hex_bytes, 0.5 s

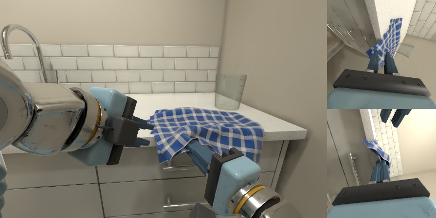R 66 172 269, -41 -8 91, 3 -100 -8, 2. L -41 128 254, 43 50 75, 25 -86 44, 20. Camera 1087, 0 29 96, 100 0 0

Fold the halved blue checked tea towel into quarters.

800800800800800800FFC959A348748FB943717EC4
